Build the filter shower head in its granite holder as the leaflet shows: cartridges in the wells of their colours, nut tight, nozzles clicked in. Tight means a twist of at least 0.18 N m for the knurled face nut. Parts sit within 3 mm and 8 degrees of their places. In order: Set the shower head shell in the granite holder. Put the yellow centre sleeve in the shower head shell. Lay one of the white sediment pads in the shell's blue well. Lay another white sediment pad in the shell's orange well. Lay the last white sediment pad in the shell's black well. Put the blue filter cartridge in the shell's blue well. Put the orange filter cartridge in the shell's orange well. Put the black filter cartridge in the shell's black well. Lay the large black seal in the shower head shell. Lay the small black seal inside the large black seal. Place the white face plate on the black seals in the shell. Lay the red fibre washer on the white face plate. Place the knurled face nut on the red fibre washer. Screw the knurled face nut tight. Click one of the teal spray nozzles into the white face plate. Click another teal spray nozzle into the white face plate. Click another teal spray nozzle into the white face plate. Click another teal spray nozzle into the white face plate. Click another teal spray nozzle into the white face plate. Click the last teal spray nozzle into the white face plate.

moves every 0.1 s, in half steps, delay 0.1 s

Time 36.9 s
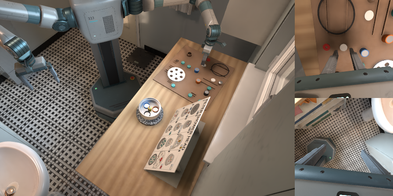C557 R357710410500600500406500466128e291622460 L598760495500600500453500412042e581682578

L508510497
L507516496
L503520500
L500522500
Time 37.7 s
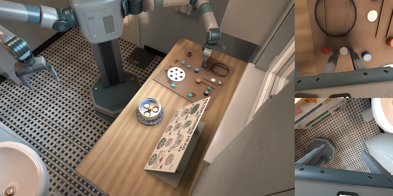C557 R357710410500600500406500466128e291622460 L600766494500600500453500412042e581683576

hold
hold
L499498501500500500478
hold
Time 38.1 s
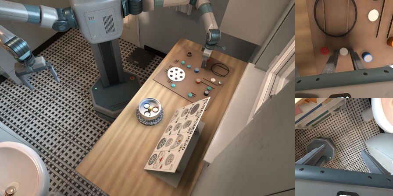C557 R357710410500600500406500466128e291622460 L600767494500600500453500412042e581683576

hold
hold
L497496500
L494484497
L490468493
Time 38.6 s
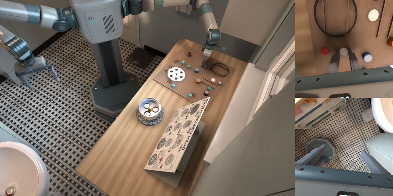C557 R357710410500600500406500466128e291622460 L600767494500600500453500412029e581683575

L481452487
L474446481
L473446476
L476456479
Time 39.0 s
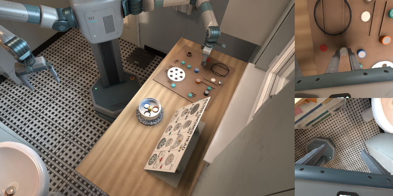C557 R357710410500600500406500466128e291622460 L596759491500600500453500412029e581682575

L484472487
L493486496
hold
hold
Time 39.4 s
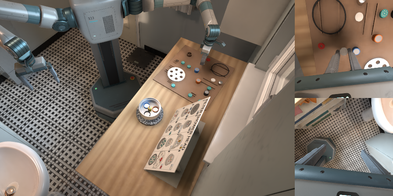C557 R357710410500600500406500466128e291622460 L594755489500600500453500412029e582681573

hold
L481496485500498500500
Re504500496 L463492464500496500500e507490462
L441490440501494499500e509486439
L427486423501492499500e509484422
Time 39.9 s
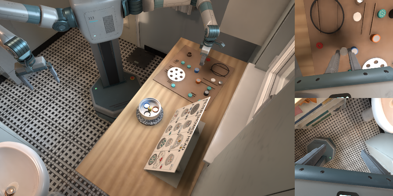C557 R357710410500600500406500466128e291622460 L592755486500600500454500411029e582681570

L414486413500488500500e507488409
L408484408499486501500e504488404
L407484406499486501500e500486400
L407486406499484501500e494482391
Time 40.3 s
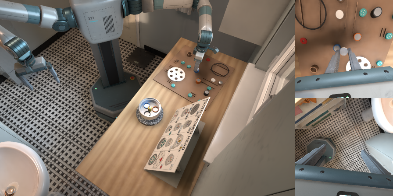C557 R357710410500600500406500466128e291622460 L578752471500600501460501408029e584678556

L407486406499482501500
L410484406500482500500
L410484406500480500500
L410484406497480500500
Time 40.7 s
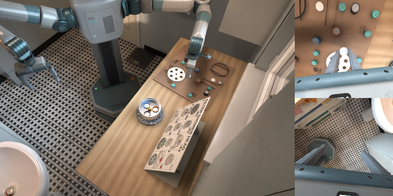C557 R357710410500600500406500466128e291622460 L562750454500600501470501405029e582675536

L407486406497478500500
L408486408497478500500
L407486406499478501500e452484383
L410484406499480501500
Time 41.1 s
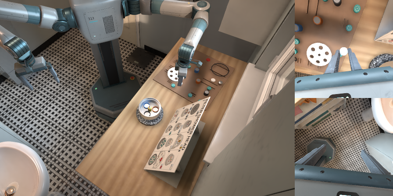C557 R357710410500600500406500466128e291622461 L545748437500600500483500401029e577674516

L410484406500482500500
L410484406499484499500
L408486408497484500500
L408486408497486500500
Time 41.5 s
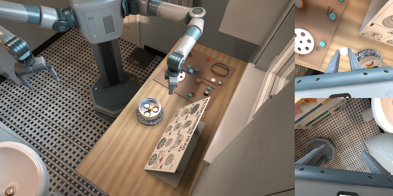C557 R357710410500600500406500466128e291622461 L529745420500600501495501400029e566671495

L411490411497488500500
L418494415497490500500
L431502430497492500500
L450508448497494500500
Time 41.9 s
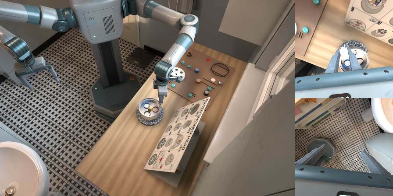C557 R356710410500600500406500466128e291622461 L513744403500600501503501400029e553671478

L471510472
L490508490500498500500
L500506500
hold
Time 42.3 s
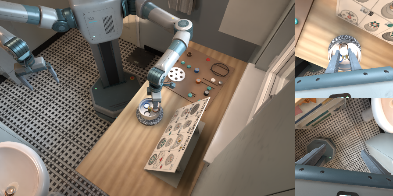C557 R356711410500600500406500466128e291622461 L506745396500600500506500400029e546672472

hold
hold
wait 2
L501498504
L503498506
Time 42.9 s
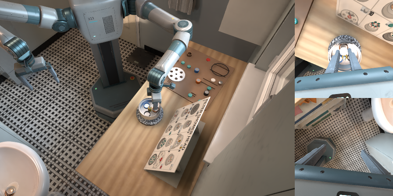C557 R356710410500600500406500466128e291622461 L507746396500600501506501400029e546672471

hold
hold
hold
L501510501499502499500
L501524501497504500500
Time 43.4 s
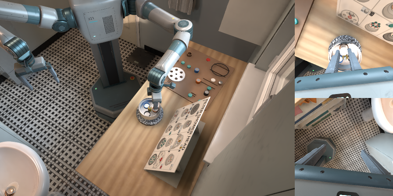C557 R356710410500600500406500466128e291622461 L507746396500600500506500400029e546672472

L501536501e497516494
L501540501
L501534501
L501528504
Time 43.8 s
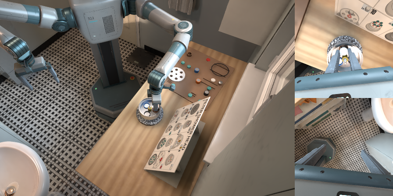C557 R356710410500600500406500466128e291621460 L507751396500600500504500400029e546674472

L501514504
hold
L500500503
hold
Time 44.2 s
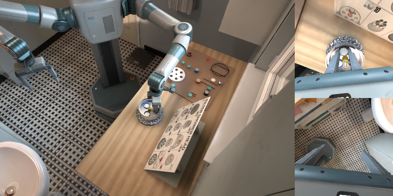C557 R356710410500600500406500466128e291621460 L507755396500600499504499400029e546676472

hold
hold
hold
L501498501500500500500
L500500500
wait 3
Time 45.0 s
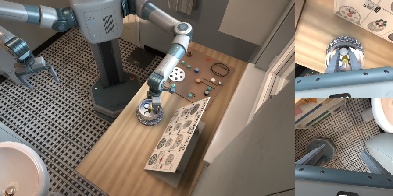C557 R356710410500600500406500466128e291621460 L507755396500600500504500400029e546677471

hold
L500500503500500500514
L500500503500500500507
hold
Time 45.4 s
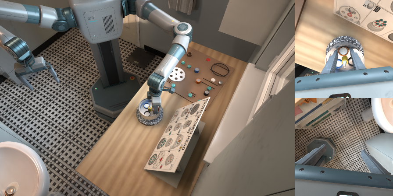C557 R356710410500600500406500466128e291621460 L507756396500600500504500400043e546677471

L503496503
L503484503
L503460503500500500497
L504432504500500500497
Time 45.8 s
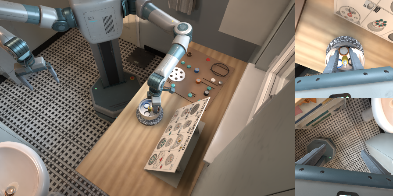C557 R356710410500600500406500466128e291621460 L507754396500600500504500400036e546676471

L511408508
L533410524500496500500
L566434544500492500500
L596470562500486500500
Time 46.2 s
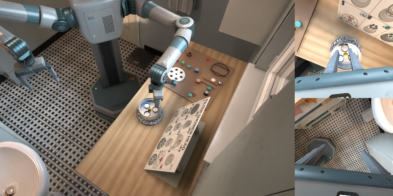C557 R356711410500600500406500466128e291621460 L510740398500600500506500400034e547669473

L610498571500482500500
L611512572500480500505
L611520572501478501500e563510581
L610522571501474501503e558510581
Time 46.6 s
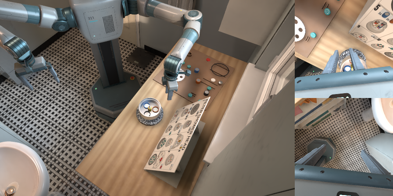C557 R357710410500600500406500466128e291621460 L529739410500600499516499401039e560668487

L610522571500472500500
L610522571500468500500
L611522572500466500500
L610522571500464500500
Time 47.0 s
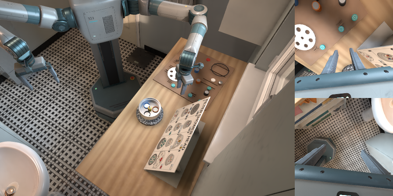C557 R357710410500600500406500466128e291622461 L549744422500600499534499406042e571670503

L610522571501464499500
L608524572501464499500
L608524572501464499500e525510572
L608522572500466500500
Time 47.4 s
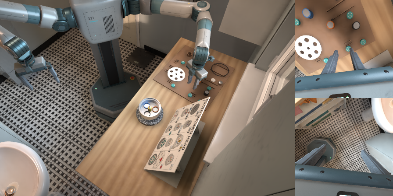C557 R357710410500600500406500466128e291622461 L569748435500600500554500416042e578674518

L608520569500468500500
L610522571500470500500
L608524569500474500500
L605524569501478499500
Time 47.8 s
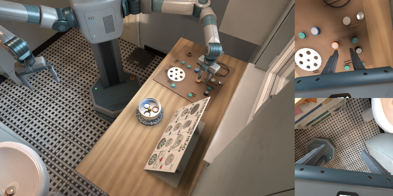C557 R357710410500600500406500466128e291622460 L588752447500600500570500428042e581676531

L603526567501480499500
L588528558501484499500
L570528546499486499500
L544524532
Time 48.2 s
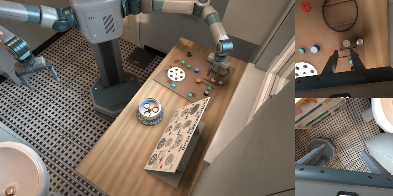C557 R357710410500600500406500466128e291622460 L606758458499600500578501437042e583679539

hold
hold
hold
L499498501
hold
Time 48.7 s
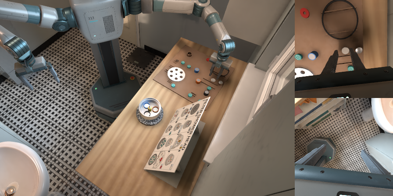C557 R357710410500600500406500466128e291622460 L610760461500600500579500439042e583680541

hold
hold
L497496500
hold
hold
L497498500
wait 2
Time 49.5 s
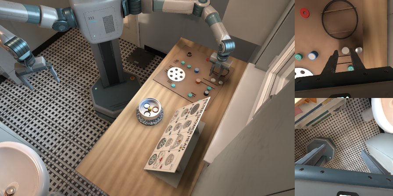C557 R357710410500600500406500466128e291622460 L610760461500600500579500439042e583680541

Re504502496 L501504496503498500500e498494482
L504510493
L503520491
L501526496
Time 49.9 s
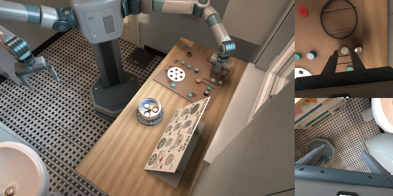C557 R357710410500600500406500466128e291622460 L610762460500600501580501439042e583680539

L500528500
L500524503
hold
L499506501
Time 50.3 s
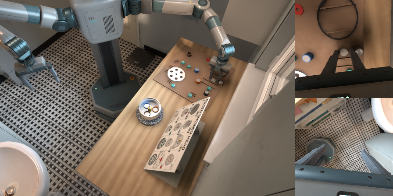C557 R357710410500600500406500466128e291622460 L611767459500600501580501440042e583682537

hold
hold
hold
L499498501500500500478
hold
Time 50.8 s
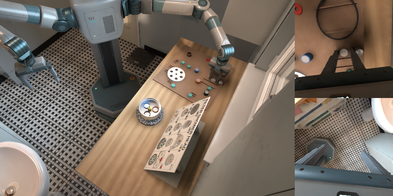C557 R357710410500600500406500466128e291622460 L611767459500600501580501440042e583682537

hold
hold
L499488501
L499470501
L493448499
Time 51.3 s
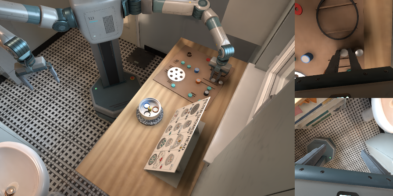C557 R357710410500600500406500466128e291622460 L611767459500600501580501440029e583682537

L484432496
L473436488
L463456481
L463480481
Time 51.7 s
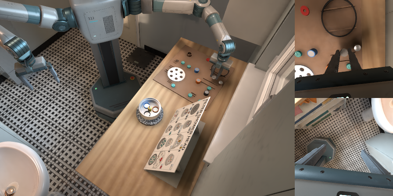C557 R357710410500600500406500466128e291622460 L609757458500600501580500440029e583679538

L476492488
hold
hold
hold
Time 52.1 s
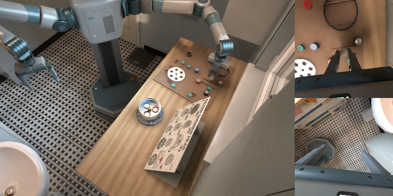C557 R357710410500600500406500466128e291622460 L604755455500600501580501440029e582678537

hold
L479494490
L457490478
L430484460
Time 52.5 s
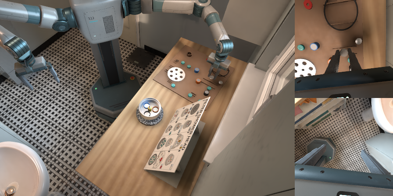C557 R357710410500600500406500466128e291622460 L603755455500600501580501440029e582678537

L413480449500498500500e491488458
L400478442e488484446
L395478439500496500500e485482441
L392478436499496501500
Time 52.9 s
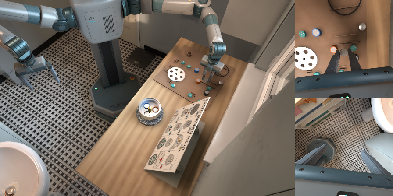C557 R357710410500600500406500466128e291622460 L590752447500600501580500440029e581676531

L392478436499496501500
L392478436499496501500
L392478436500494500500
L392476436500494500500
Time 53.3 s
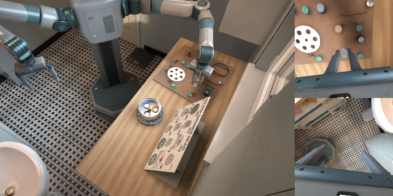C557 R357710410500600500406500466128e291622460 L571748435500600501582500442029e578674519

L392478436500494500500e462482418
L393478438499496501500e458478417
L393478438499494501500e454482416
L393476435
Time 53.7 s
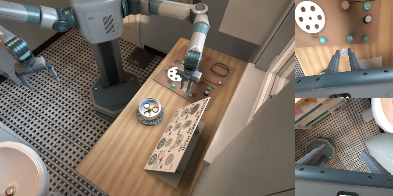C557 R357710410500600500406500466128e291622460 L551745423500600501584500445029e572671505

L392476436499494501500
L393478438500494500500
L393478438499494499500
L393478438
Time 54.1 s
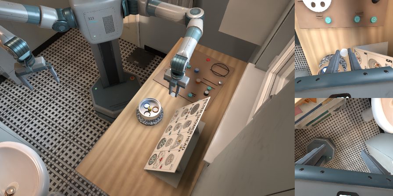C557 R357710410500600500406500466128e291622461 L532741411500600501586501448029e563668490

L392478436497496500500
L393482438
L396488438499496501500
L400506442e414502427
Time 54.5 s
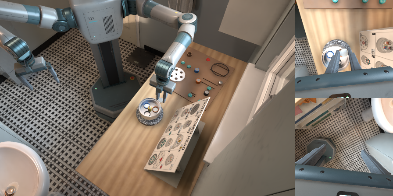C557 R356710410500600500406500466128e291622461 L513737399500600501587500451029e550666476

L412526447
L437542464497498500500
L464548479
L487536493
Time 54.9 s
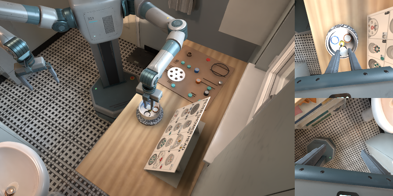C557 R356711410500600500406500466128e291622461 L497741389500600501588500452029e536668465

L497522500
hold
hold
L500498503
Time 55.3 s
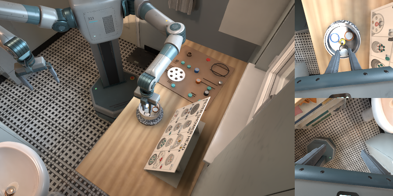C557 R357710410500600500406500466128e291622461 L495746388500600500588500452029e535671464

hold
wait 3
L501498504
L503498506
hold
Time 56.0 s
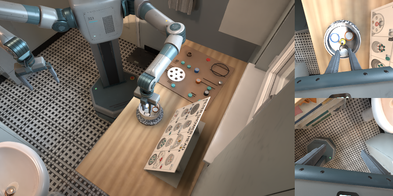C557 R356710410500600500406500466128e291622461 L495746388500600500588500452029e535671464

hold
hold
L500510503501500499500
L499522501
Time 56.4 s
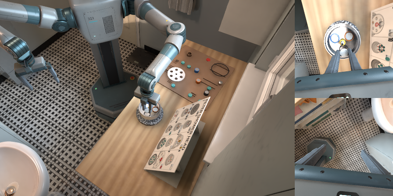C557 R356710410500600500406500466128e291622461 L495746388500600500588500452029e535671464

L499536501
L500540503
L501536504
L503526503
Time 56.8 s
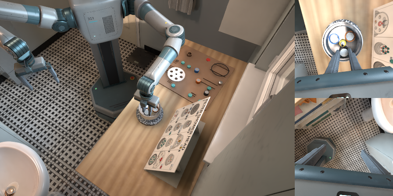C557 R356711410500600500406500466128e291622461 L495753388501600501588500452029e534674463

L503514503
hold
hold
hold
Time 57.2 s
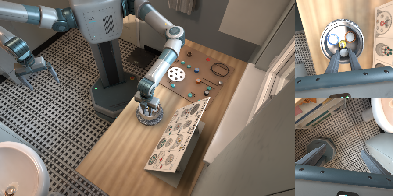C557 R356710410500600500406500466128e291622461 L495755388501600500588500452029e535676463

L500498503500500500515
L500498503500500500507
hold
hold
L503484503
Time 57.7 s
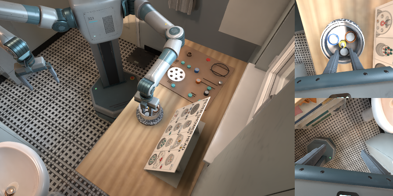C557 R356710410500600500406500466128e291622461 L495755388501600501588500452036e534676463

L503460503
L506428506
L510402513
L527404532
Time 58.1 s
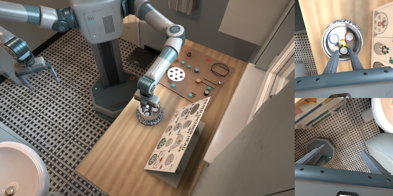C557 R356711410500600500406500466128e291622461 L495750388501600501588500452036e535673463

L556432560
L583470584
L596496596
L597514601e593502591
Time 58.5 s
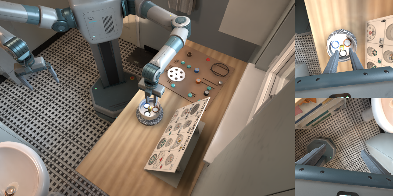C557 R356711410500600500406500466128e291622461 L503737397501600500588499452036e545665472

L596520599
L593522599501500501508
L593522599
L596524599
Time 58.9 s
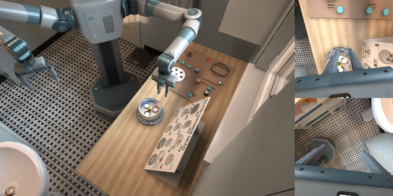C557 R356710410500600500406500466128e291622461 L521740414501600500588499452041e561666489

L596524599
L596522599
L593522599e548514605
L595522598
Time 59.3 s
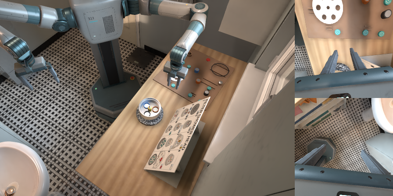C557 R357710410500600500406500466128e291622461 L538744431500600500588500452044e574670509

L595522598
L595522598
L593524599
L595522598
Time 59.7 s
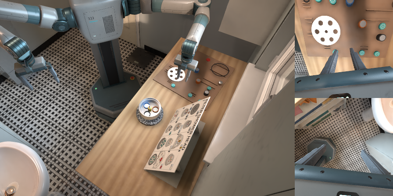C557 R357710410500600500406500466128e291622460 L555748449500600500588500452044e581673530

L595522598
L592524595
L590526594
L579528582
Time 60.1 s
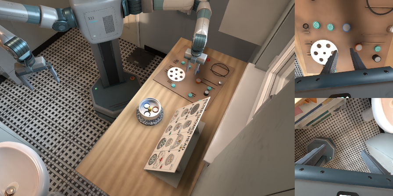C557 R357710410500600500406500466128e291622460 L572753466500600500588500452044e584677550

L560530564
L537524542
L519514521
L506504508
